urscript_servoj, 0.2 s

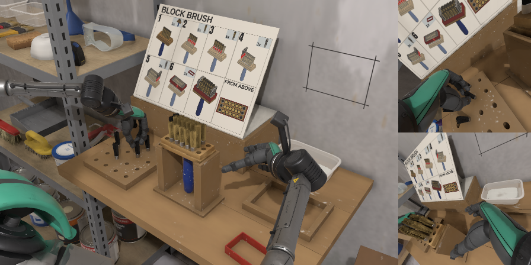R joints 57 47 -44 76 -71 55 -157, 615 -165 146, -19 86 -47, 98 13 -17, 96, tips 15 -12 123, 21 106 124, 4 106 125, -12 107 122, -28 104 102. L joints 82 48 -83 99 48 -65 59, 595 169 71, 0 0 -100, -100 0 0, 9, tips 15 -36 125, 24 -61 125, 6 -58 125, -10 -40 66, -21 -39 59. Torso joints 229. Base. Camera -27 -575 692, 66 54 -53, 63 -78 -1
servoj([1.0033, 0.8217, -0.7621, 1.3273, -1.2337, 0.9553, -2.7473]) # right
rq_move(0) # right
set_thumb([0.015, -0.012, 0.123]) # right
set_index([0.021, 0.106, 0.124]) # right
set_middle([0.004, 0.106, 0.125]) # right
set_ring([-0.012, 0.107, 0.122]) # right
set_little([-0.028, 0.104, 0.102]) # right
servoj([1.4383, 0.8386, -1.4508, 1.7283, 0.8357, -1.1313, 1.0226]) # left
rq_move(232) # left
set_thumb([0.015, -0.036, 0.125]) # left
set_index([0.024, -0.061, 0.125]) # left
set_middle([0.006, -0.058, 0.125]) # left
set_ring([-0.010, -0.040, 0.066]) # left
set_little([-0.021, -0.039, 0.059]) # left
set_torso([0.229])
set_base([0.000, 0.000, 0.0000])

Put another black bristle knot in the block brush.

set_ring([-0.013, 0.107, 0.122]) # right
rq_move(241) # left
set_middle([0.006, -0.053, 0.125]) # left
